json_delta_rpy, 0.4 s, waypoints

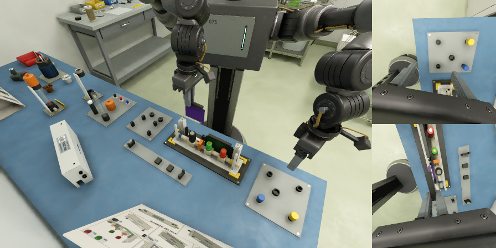R 508 -46 224, 0 -1 -100, 97 -25 0, 11. L 570 330 141, 0 0 -100, 87 -49 0, 84. Base. Camera 959 118 623, -63 -26 -73, -33 94 -4

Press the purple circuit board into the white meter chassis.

{"right": {"position": {"x": 1.8, "y": 4.5, "z": -54.2}, "rotation": {"roll": 0.2, "pitch": -0.1, "yaw": 0.0}, "grip": 0.00}, "left": {"position": {"x": 0.7, "y": -1.1, "z": 0.3}, "rotation": {"roll": 0.0, "pitch": 0.1, "yaw": 0.0}}}
